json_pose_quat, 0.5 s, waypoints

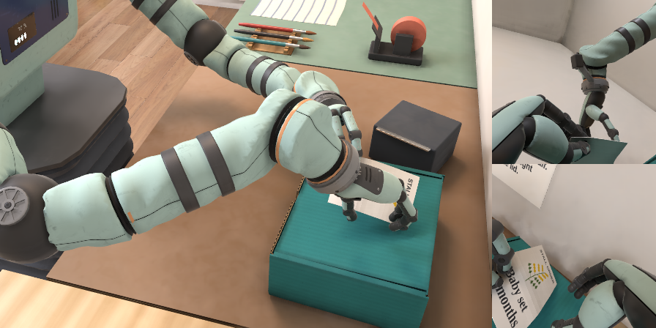R 670 -157 139, 4 26 -97, 100 8 6, 40, tips 12 13 105, 17 65 106, 4 66 105. L 623 -83 162, 44 -81 -38, -18 34 -92, 0, tips 13 -30 104, 18 -40 105, 3 -43 105. Base. Camera 657 -693 642, -22 74 -63, 96 28 0
{"right": {"position": [0.670, -0.157, 0.139], "rotation": [0.074, -0.670, -0.731, -0.109], "gripper": 0.040, "thumb": [0.012, 0.013, 0.105], "index": [0.017, 0.065, 0.106], "middle": [0.004, 0.066, 0.105]}, "left": {"position": [0.623, -0.083, 0.162], "rotation": [0.136, -0.204, 0.806, -0.538], "gripper": 0.000, "thumb": [0.013, -0.030, 0.104], "index": [0.018, -0.040, 0.105], "middle": [0.003, -0.043, 0.105]}, "base": [0.000, 0.000, 0.000]}

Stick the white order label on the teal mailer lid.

{"right": {"thumb": [0.012, 0.014, 0.105]}, "left": {"position": [0.621, -0.084, 0.145], "rotation": [0.132, -0.207, 0.820, -0.518], "thumb": [0.014, -0.033, 0.103], "index": [0.018, -0.037, 0.104]}}
